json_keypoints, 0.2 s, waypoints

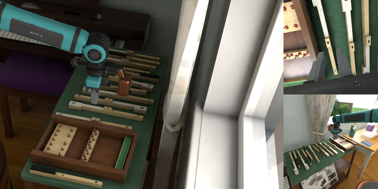R 689 -153 128, 0 1 -100, 32 95 1, 24. Camera 577 -1300 1137, 18 74 -65, 98 -17 9
{"arm": {"points": [689.1, -153.4, 248.2, 681.7, -173.2, 128.1, 695.7, -131.8, 128.3]}}

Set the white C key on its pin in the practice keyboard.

{"arm": {"points": [691.3, -162.9, 208.8, 683.4, -183.5, 88.8, 697.9, -142.3, 88.8]}}
